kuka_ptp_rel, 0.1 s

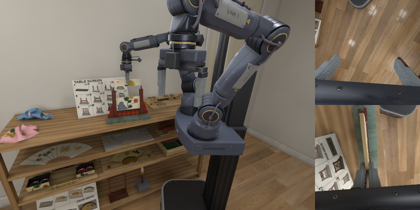R joints -41 35 -57 77 9 78 -31, 509 -232 297, 0 0 -100, -34 94 0, 5. L joints -16 -15 -33 84 -28 101 21, 259 459 415, 0 0 -100, -71 71 0, 110. Torso joints 590. Base. Camera 327 864 544, -3 -93 -36, -100 2 3

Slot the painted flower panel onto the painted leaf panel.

R: PTP_REL {A1 0.23, A2 0.15, A3 0.14, A4 0.38, A5 0.09, A6 -0.56, A7 -0.13}
R: GRIP(0.0)
